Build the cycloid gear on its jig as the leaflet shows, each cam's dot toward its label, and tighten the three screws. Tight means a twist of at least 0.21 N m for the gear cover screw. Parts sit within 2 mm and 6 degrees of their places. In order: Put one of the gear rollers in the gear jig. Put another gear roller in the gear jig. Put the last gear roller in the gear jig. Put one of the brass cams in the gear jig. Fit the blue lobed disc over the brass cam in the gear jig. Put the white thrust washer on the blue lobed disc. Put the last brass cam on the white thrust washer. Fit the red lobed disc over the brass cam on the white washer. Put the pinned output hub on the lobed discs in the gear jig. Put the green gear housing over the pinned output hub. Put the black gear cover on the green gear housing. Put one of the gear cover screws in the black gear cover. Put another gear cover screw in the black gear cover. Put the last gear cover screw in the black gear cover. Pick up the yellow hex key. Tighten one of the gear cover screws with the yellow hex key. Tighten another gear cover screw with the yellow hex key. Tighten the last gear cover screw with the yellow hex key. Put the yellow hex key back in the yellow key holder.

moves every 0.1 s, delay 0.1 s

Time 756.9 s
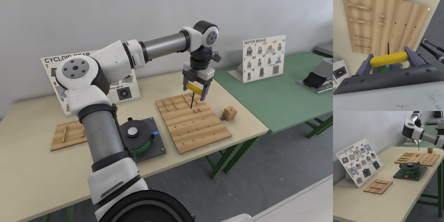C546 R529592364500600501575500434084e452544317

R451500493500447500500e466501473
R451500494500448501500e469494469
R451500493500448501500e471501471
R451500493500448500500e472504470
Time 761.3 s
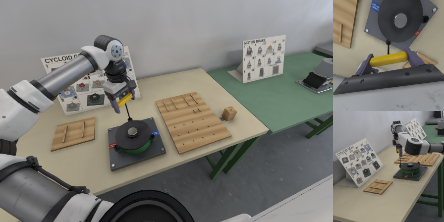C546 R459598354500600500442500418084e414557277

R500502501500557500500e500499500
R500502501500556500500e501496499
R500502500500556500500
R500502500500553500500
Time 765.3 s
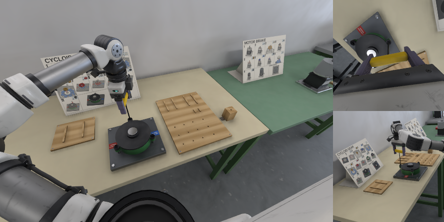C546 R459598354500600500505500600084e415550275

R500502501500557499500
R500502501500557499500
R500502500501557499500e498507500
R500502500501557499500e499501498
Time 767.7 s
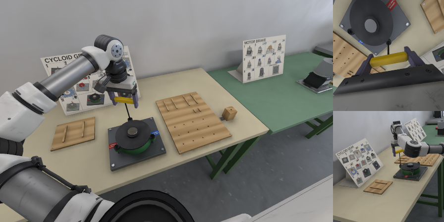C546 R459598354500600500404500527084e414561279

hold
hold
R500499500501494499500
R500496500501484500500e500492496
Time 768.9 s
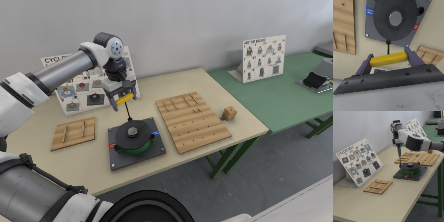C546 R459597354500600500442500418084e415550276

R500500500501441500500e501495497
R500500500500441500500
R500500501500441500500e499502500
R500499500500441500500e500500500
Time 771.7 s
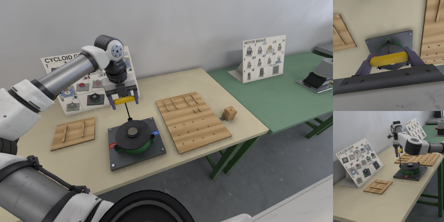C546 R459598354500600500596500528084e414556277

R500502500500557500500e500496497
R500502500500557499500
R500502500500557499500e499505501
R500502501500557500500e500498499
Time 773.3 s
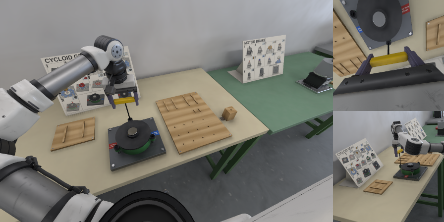C546 R459599354500600500401500487084e414557277

R500502500500534499500
hold
R500502500500503500500
hold
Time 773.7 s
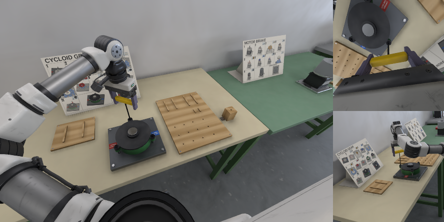C546 R459599354500600500407500537084e413561279

hold
R500499500500493500500
R500496500500483500500
R500494500501466500500
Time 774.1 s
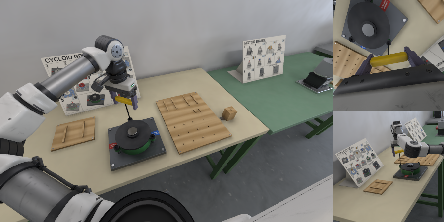C546 R459599354500600500407500536084e414561279

R500496500501451500500
R500498500500443499500e503481494
R500499500500441499500
R500500500500441500500
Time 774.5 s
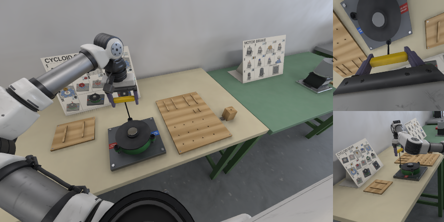C546 R459597354500600500404500470084e414555277

R500500500500441500500
R500500500500440500500
R500499500500441500500e502493498
R500500500500441500500e501497499
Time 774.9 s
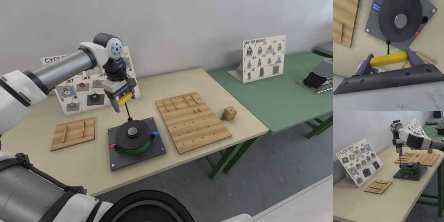C546 R459597354500600500462500408084e416547275

R500500500500441500500e500500500
R500500500500441500500e500499500
R501500500500441500500e500502502
R500500500500441500500e500501500
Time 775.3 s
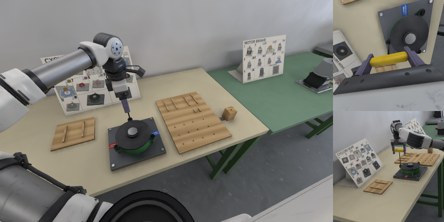C546 R459597354500600500546500411084e416546274

R500500500500441500500e501498499
R500500500500441500500e500500500
R500500500500441501500e500500500
R500500500500441501500e499502501
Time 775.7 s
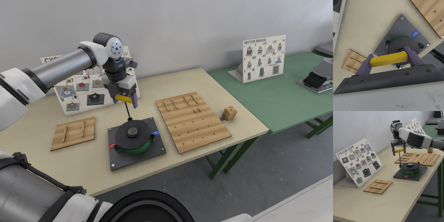C546 R459597354500600500597500478084e416546274

R500500500500441500500
R500499500500441500500e500501501
R500499500500440500500e500500500
R500500500500441500500e499504501
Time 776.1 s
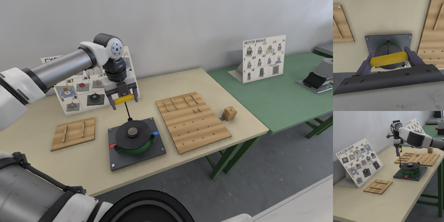C546 R459597354500600500580500560084e416546274

R499500500500441501500e501498500
R500502500500441500500e500502501
R500503500500445500500e499502500
R500505500500465500500
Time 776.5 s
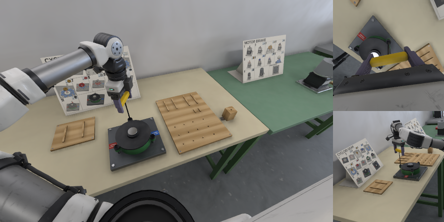C546 R459597354500600500505500600084e416546274

R500506500500490500500
R500504500500520500500
R500502500500544500500
R500502501500555500500
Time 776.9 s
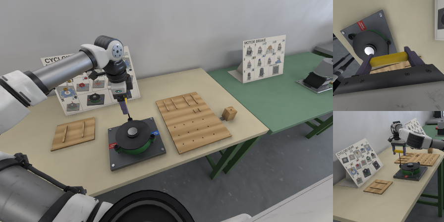C546 R458599354500600500486500599084e416547275

R500502501500556499500e497512503
R500502501500556499500
R500502500501557499500
R500502500501557499500
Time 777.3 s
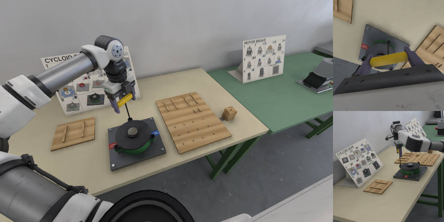C546 R459599355500600500561501579084e415553276

R500502500500557499500e498508501
R501502501500557500500e500500500
R501502501500557500500
R500502500500557499500e499504500
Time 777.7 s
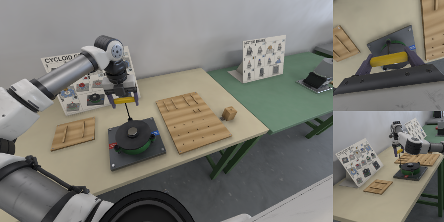C546 R459599354500600500600500509084e414556277

R500502500500556499500e499500498
R500502500500556499500
R500502500500557500500e500501500
R500502500500557499500e500498498
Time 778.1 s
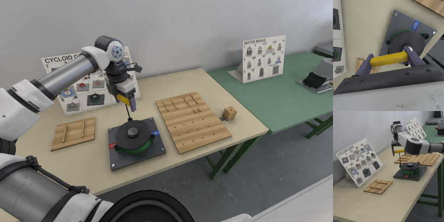C546 R459599354500600500574500433084e414557277

R500502500500557499500
R500502500500557500500e500498499
R500502500500557500500e501497500
R500502500500556500500
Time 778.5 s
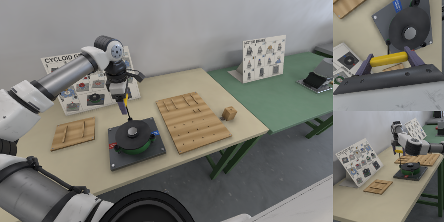C546 R459599354500600500501500400084e414556277

R500502501500553500500e500499499
R500502501500534500500
R500502500500513500500e501494498
hold
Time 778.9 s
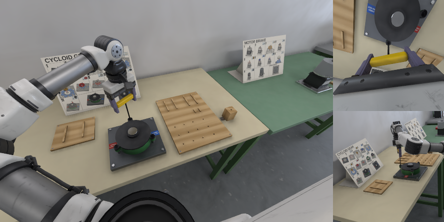C546 R459599354500600500438500422084e414556277

hold
R500502500500510500500
R500502500500520500500
R500502500500524500500
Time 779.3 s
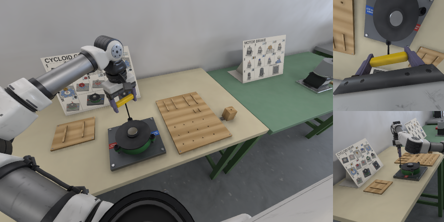C546 R459599354500600500433500426084e414555277

R500502500500524500500
R500502500500524500500
R500502500500523500500e500500500
R500502500500516500500
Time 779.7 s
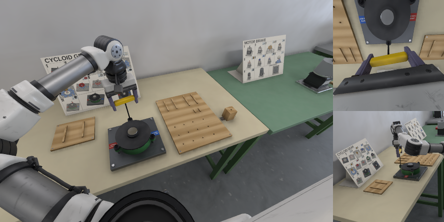C546 R459599354500600500412500452084e414558277

hold
hold
R500502500500511500500
R500502500500521500500
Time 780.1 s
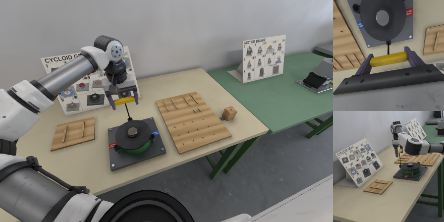C546 R459599354500600500407500464084e414557277

R500502500500526500500
R500502500500525500500
R500502500500517500500
hold
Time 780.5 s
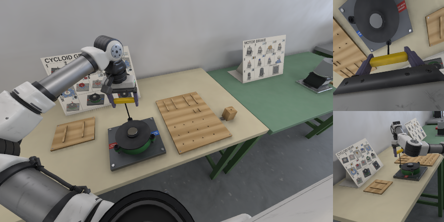C546 R458599354500600500400500494084e413559278

hold
R500501500501494500500
R500500500501488500500
R500496500500490500500
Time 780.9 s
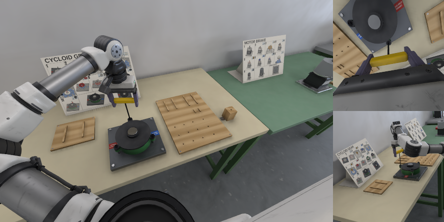C546 R459599354500600500400500495084e413559278

R500491500500495500500
R500486499500493500500
R500483496500485500500
R499488492500470500500e502481490
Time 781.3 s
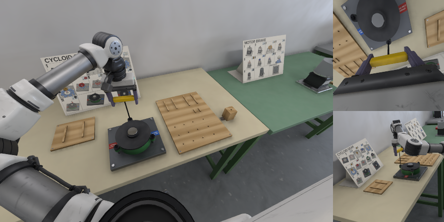C546 R459595354500600500402500483084e414557277

R498495489500458500500
R498498487500451500500
R499499487500449500500
R498500486500449500500
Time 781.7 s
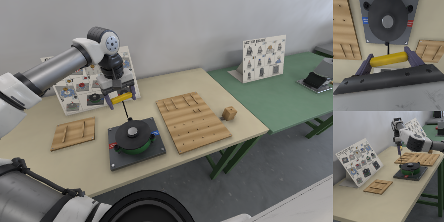C546 R458592350500600500426500433084e414549272

R498500486500449500500
R498500487500448500500e498495486
R499500487500448500500e497501488
R498501487500449499500e496505489
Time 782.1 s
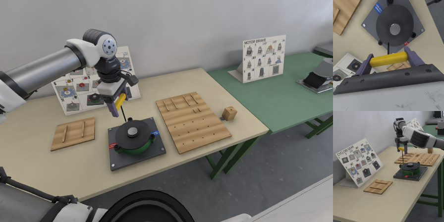C546 R457592344500600500492500400084e414544265

R498500486500449500500e499497486
R498499486500448500500e498500488
R499500487500449500500e499497487
R498500487500449500500e497502488
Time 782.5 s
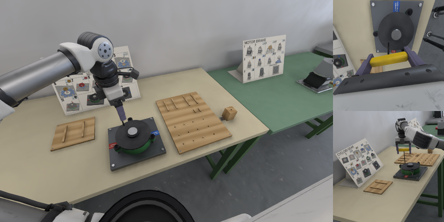C546 R456592338500600500563501422084e413544259

R498500487499448500500e499498487
R499500487500448500500e498502488
R499500487500449500500e500498486
R498500487500449500500e498502486
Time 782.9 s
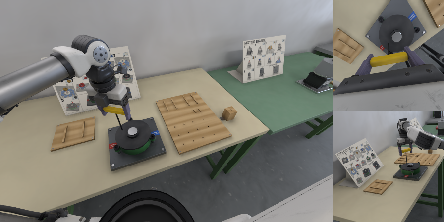C546 R456592333500600500599500487084e413544254

R498500486500448500500e501497486
R498500486500448500500e499502487
R498500486499449500500e500500487
R498500487500449500500e499503488
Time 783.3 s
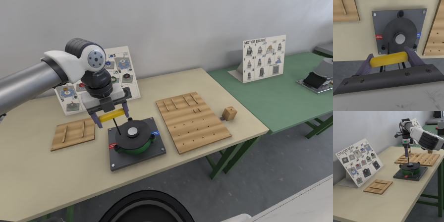C546 R455592327500600500581500559084e412544247

R498500487500449500500e501499486
R499500487500450500500e500501487
R499501488499453500500e502497487
R499504491499463500500e499504491
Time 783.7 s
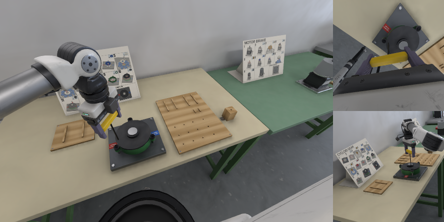C546 R454592321500600500519500598084e412544241

R499506494500474500500e497508495
R499505497500486500500e497506496
Re500500499
hold
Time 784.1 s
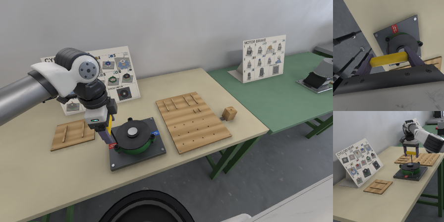C546 R454594318500600500478500598084e412546239

R500499500
hold
R497502499
R495505499500499500500
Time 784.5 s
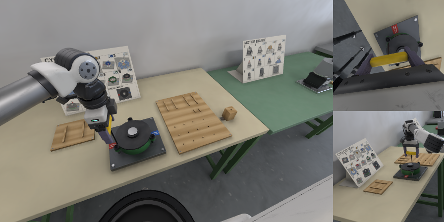C546 R454594318500600500478500597084e412545238

R495506499
R497506499
R498506499
R499506500500504501500
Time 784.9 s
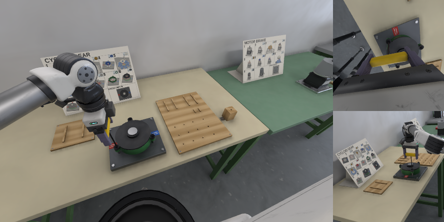C546 R452597318500600500477500597084e412547237

R500503500500525501500
R500501501500547500500e491525509
R500501501500558500500e492523507
R500501501500560499500e496513504
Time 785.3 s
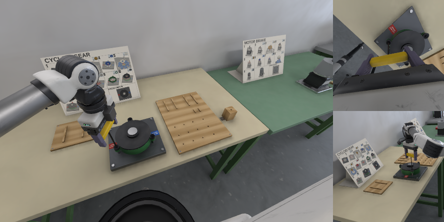C546 R452598318500600500522500598084e410552239

R500501501501560500500e499503499
R500501501501560500500e499503500
R500501501500560500500e500499499
R500501501500560500500e500501501
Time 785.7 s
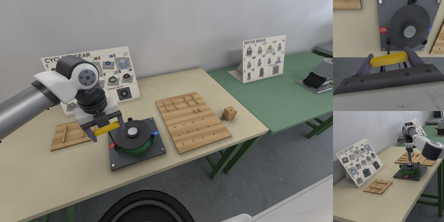C546 R452598318500600500589500545084e409555240

R500501501500560499500e500500499
R500501501501560499500e500500498
R501501500501560499500e499504499
R501501500501560500500e501500500
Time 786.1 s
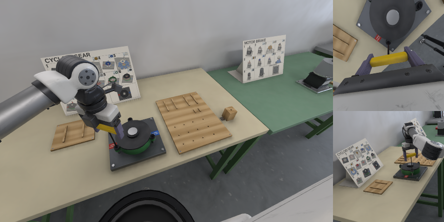C546 R452598318500600500591500459084e409555240

R501501500500560500500e500501500
R500501500500560499500e500501499
R500501500500560499500e500501499
R500501500500560499500e499504500
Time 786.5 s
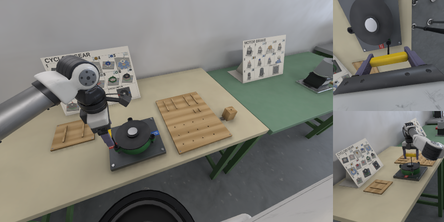C546 R452598318500600500526500403084e409555240

R501501500500560500500e500500500
R501501500500560500500e500501501
R500501500500560500500e500500499
R500501500500560499500e500502500
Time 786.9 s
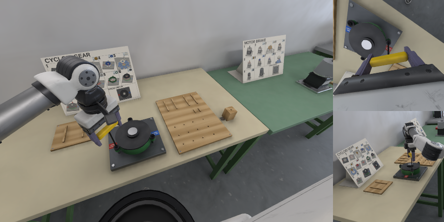C546 R452598318499600500442500418084e409556240

R500501500500560499500e500502499
R500501500500560500500
R500501500500560500500e494523508
R500501500500556500500
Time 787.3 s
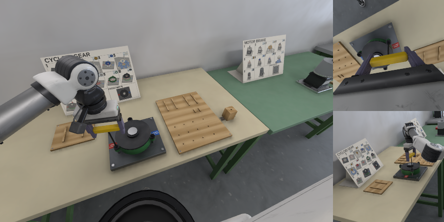C546 R452598318500600500402500482084e408558241

R500501500500536500500
hold
hold
hold
